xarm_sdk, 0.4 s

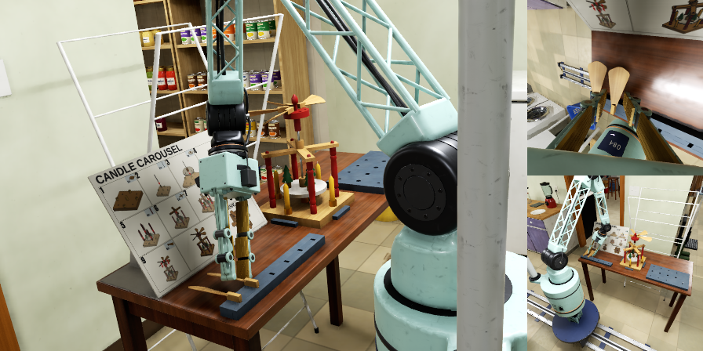R 456 -95 49, -17 48 -86, -22 -87 -44, 43. Base. Camera -14 801 579, 37 -87 -31, -93 -36 -11
arm.set_servo_cartesian([456.3, -94.6, 49.0, -152.7, 14.7, -6.6])
arm.set_gripper_position(206)
base.move(0.0, 0.0, 0.0)

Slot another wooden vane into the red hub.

arm.set_servo_cartesian([455.2, -95.5, 48.4, -151.3, 14.2, -6.2])
arm.set_gripper_position(13)
base.move(-0.1, 0.0, 0.0)
